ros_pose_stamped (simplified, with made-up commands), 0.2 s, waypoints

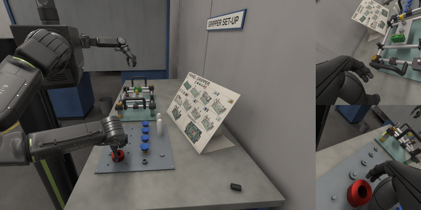R 229 -276 33, 0 0 -100, 17 98 0, 62, tips 13 2 105, 20 76 106, 5 76 105, -8 34 55, -18 33 50. L 435 507 235, 0 0 -100, -64 77 0, 32, tips 12 -17 104, 20 -61 106, 5 -62 105, -8 -34 55, -18 -33 50. Base. Camera 239 -790 477, 28 86 -43, 95 -32 -1
right_pose: {position: {x: 0.2290, y: -0.2758, z: 0.0329}, orientation: {x: -0.087, y: -0.996, z: -0.002, w: 0.001}}
right_gripper: {position: 0.0621}
right_thumb: {thumb_x: 0.0127, thumb_y: 0.0017, thumb_z: 0.1045}
right_index: {index_x: 0.0196, index_y: 0.0764, index_z: 0.1056}
right_middle: {middle_x: 0.0054, middle_y: 0.0764, middle_z: 0.1051}
right_ring: {ring_x: -0.0080, ring_y: 0.0341, ring_z: 0.0553}
right_little: {little_x: -0.0175, little_y: 0.0329, little_z: 0.0499}
left_pose: {position: {x: 0.4345, y: 0.5071, z: 0.2345}, orientation: {x: -0.342, y: 0.940, z: -0.001, w: 0.000}}
left_gripper: {position: 0.0322}
left_thumb: {thumb_x: 0.0122, thumb_y: -0.0168, thumb_z: 0.1041}
left_index: {index_x: 0.0197, index_y: -0.0615, index_z: 0.1056}
left_middle: {middle_x: 0.0054, middle_y: -0.0618, middle_z: 0.1049}
left_ring: {ring_x: -0.0080, ring_y: -0.0339, ring_z: 0.0551}
left_little: {little_x: -0.0183, little_y: -0.0330, little_z: 0.0501}
base: {forward: 0.0000, left: 0.0000, turn_left: 0.000}

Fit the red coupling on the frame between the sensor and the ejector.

right_pose: {position: {x: 0.2284, y: -0.2753, z: 0.0207}, orientation: {x: -0.088, y: -0.996, z: -0.001, w: 0.000}}
right_gripper: {position: 0.0589}
right_thumb: {thumb_x: 0.0127, thumb_y: 0.0047, thumb_z: 0.1045}
right_index: {index_x: 0.0196, index_y: 0.0744, index_z: 0.1056}
right_middle: {middle_x: 0.0054, middle_y: 0.0734, middle_z: 0.1051}
right_ring: {ring_x: -0.0081, ring_y: 0.0342, ring_z: 0.0546}
right_little: {little_x: -0.0173, little_y: 0.0329, little_z: 0.0500}
left_pose: {position: {x: 0.4344, y: 0.5071, z: 0.2346}, orientation: {x: -0.342, y: 0.940, z: -0.001, w: 0.000}}
base: {forward: 0.0000, left: -0.0001, turn_left: 0.000}
